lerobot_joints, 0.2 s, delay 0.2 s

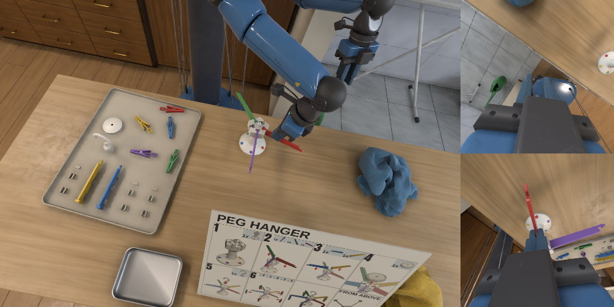R joints -34 46 34 -3 -94 -13, 533 75 936, -17 -19 -97, 73 -68 0, 4. L joints 20 -6 122 5 -102 -19, 415 320 992, 25 0 -97, 0 -100 0, 24. Torso joints 806. Camera 852 -205 1556, -41 19 -89, 24 97 9
{"right_j1.pos": -34.1, "right_j2.pos": 45.9, "right_j3.pos": 34.0, "right_j4.pos": -3.4, "right_j5.pos": -94.0, "right_j6.pos": -12.8, "right_grip.pos": 4, "left_j1.pos": 20.3, "left_j2.pos": -6.4, "left_j3.pos": 121.8, "left_j4.pos": 5.0, "left_j5.pos": -101.9, "left_j6.pos": -18.9, "left_grip.pos": 25, "t1.pos": 806.0}

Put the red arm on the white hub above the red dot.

{"right_j1.pos": -34.1, "right_j2.pos": 45.8, "right_j3.pos": 34.0, "right_j4.pos": -3.4, "right_j5.pos": -93.9, "right_j6.pos": -12.8, "right_grip.pos": 23, "left_j1.pos": 20.3, "left_j2.pos": -6.4, "left_j3.pos": 121.9, "left_j4.pos": 5.0, "left_j5.pos": -101.9, "left_j6.pos": -18.9, "left_grip.pos": 25, "t1.pos": 806.0}
